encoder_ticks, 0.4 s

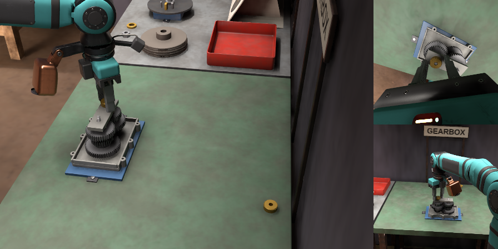R joints 13 -4 104 0 79 167, 604 -127 952, 0 0 -100, 0 -100 0, 40. Camera 379 -986 1563, 35 70 -62, 89 -46 -1
2197,2008,3236,2045,2948,3948,40

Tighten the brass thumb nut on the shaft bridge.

2198,2006,3235,2049,2947,3883,40
